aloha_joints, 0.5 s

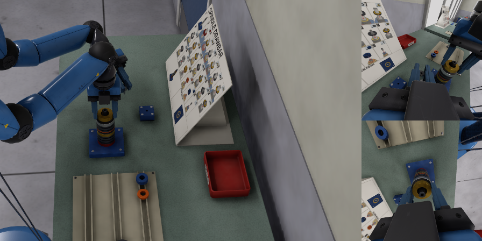R joints -45 29 70 0 -100 135, 450 160 1004, 0 0 -100, -100 0 0, 47. L joints 34 10 76 70 -95 -97, 517 259 1019, 43 -83 -34, -89 -46 0, 14. Torso joints 845. Base. Camera 452 -1013 2175, 14 69 -71, 99 -13 6
[0.593, 0.168, 1.322, 1.216, -1.650, -1.685, 0.15, -0.792, 0.510, 1.230, 0.001, -1.744, 2.361, 0.50, 0.845, 0.000, 0.000, 0.000]

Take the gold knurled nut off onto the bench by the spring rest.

[0.593, 0.168, 1.324, 1.216, -1.650, -1.685, 0.00, -0.793, 0.502, 1.246, -0.002, -1.742, 1.319, 0.40, 0.845, 0.000, 0.000, 0.000]
